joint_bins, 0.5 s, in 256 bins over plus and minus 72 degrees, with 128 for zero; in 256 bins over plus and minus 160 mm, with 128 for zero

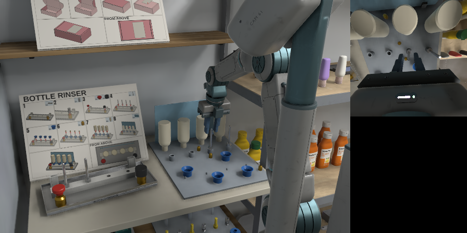R joints 6 16 2 101 0 53 -4, 569 -36 110, 17 -1 -98, 0 -100 1, 28. Torso joints 328. Base. Camera -456 497 633, 87 -33 -38, -35 -94 0

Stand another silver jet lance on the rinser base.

128 131 128 132 128 121 128 65 128 128 128 128
